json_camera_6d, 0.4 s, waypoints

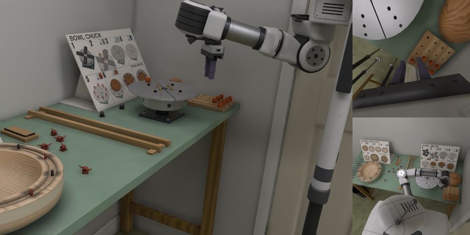R 130 -167 1527, -7 94 32, -31 -33 89, 30. Base. Camera 468, 8 -94 -32
{"arm": {"position": [0.130, -0.167, 1.527], "rotation": [-0.947, 0.037, -0.318, -0.312, -0.331, 0.891], "gripper": 0.030}, "base": [0.000, 0.000, 0.000]}

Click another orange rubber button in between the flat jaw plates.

{"arm": {"position": [0.181, -0.104, 1.557], "rotation": [-0.948, 0.038, -0.315, -0.310, -0.326, 0.893], "gripper": 0.030}, "base": [0.000, 0.000, 0.000]}
